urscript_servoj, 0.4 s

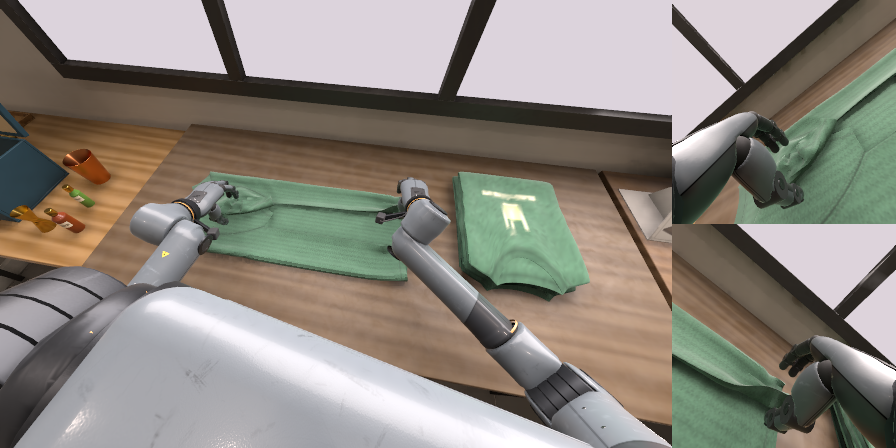R joints 21 25 -53 100 -14 -58 61, 581 -11 49, 30 6 -95, 94 17 31, 61, tips 17 8 123, 27 85 125, 6 85 124, -16 85 121. L joints -41 29 11 130 19 -37 17, 391 446 57, 30 6 -95, -94 -18 -30, 61, tips 16 -8 124, 27 -85 124, 6 -85 124, -16 -85 121. Torso joints 674. Base. Head 20 58. Camera 115 23 615, 50 18 -85, 34 -94 0
servoj([0.3727, 0.4347, -0.9249, 1.7511, -0.2421, -1.0103, 1.0627]) # right
rq_move(94) # right
set_thumb([0.017, 0.008, 0.123]) # right
set_index([0.027, 0.085, 0.125]) # right
set_middle([0.006, 0.085, 0.124]) # right
set_ring([-0.016, 0.085, 0.121]) # right
servoj([-0.7178, 0.5088, 0.1928, 2.2630, 0.3396, -0.6378, 0.2999]) # left
rq_move(94) # left
set_thumb([0.016, -0.008, 0.124]) # left
set_index([0.027, -0.085, 0.124]) # left
set_middle([0.006, -0.085, 0.124]) # left
set_ring([-0.016, -0.085, 0.121]) # left
set_torso([0.674])
set_base([0.000, 0.000, 0.0000])
set_head([0.3474, 1.0108])

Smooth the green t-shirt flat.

servoj([0.5167, 0.3894, -0.8665, 1.7578, 0.0879, -1.2649, 0.8997]) # right
rq_move(93) # right
set_index([0.027, 0.085, 0.124]) # right
set_ring([-0.016, 0.085, 0.122]) # right
servoj([-0.5913, 0.7183, 0.2321, 2.2787, 0.5220, -0.9823, 0.3911]) # left
set_thumb([0.017, -0.008, 0.124]) # left
set_middle([0.006, -0.085, 0.125]) # left
set_base([0.000, 0.000, -0.0002])
set_head([0.3453, 1.0108])
